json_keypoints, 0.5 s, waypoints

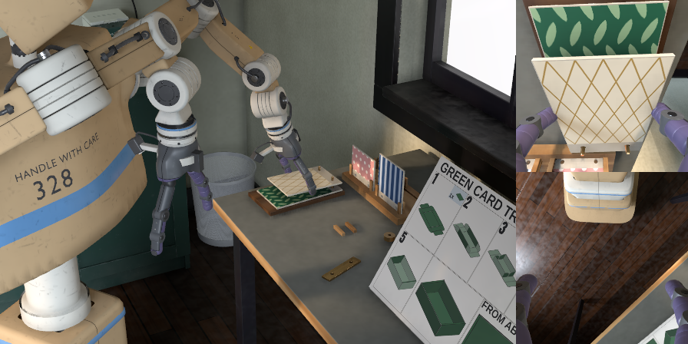R 283 22 313, 0 0 -100, 0 100 0, 126, tips 0 -74 146, 0 74 147. L 169 686 43, 18 30 -94, -84 55 1, 94, tips 0 58 146, 0 -52 146. Base. Camera 951 -944 1015, -43 78 -46, 88 47 -2
{"right": {"points": [283.4, 22.6, 433.0, 283.2, -50.7, 313.2, 283.2, 95.4, 312.8], "thumb": [0.0, -74.4, 146.1], "index": [0.0, 73.6, 146.7]}, "left": {"points": [146.7, 650.3, 155.0, 121.3, 717.4, 43.3, 216.3, 655.0, 42.0], "thumb": [0.0, 57.9, 146.3], "index": [0.0, -52.4, 146.5]}, "base": [0.0, 0.0, 0.000]}

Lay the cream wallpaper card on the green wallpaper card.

{"right": {"points": [283.3, 22.4, 432.9, 283.2, -50.8, 313.0, 283.2, 95.3, 312.8]}, "left": {"points": [146.1, 651.3, 150.5, 127.9, 715.0, 38.8, 210.4, 660.8, 38.2], "thumb": [0.0, 35.4, 146.4], "index": [0.0, -20.4, 143.5]}, "base": [-0.1, -0.1, 0.000]}
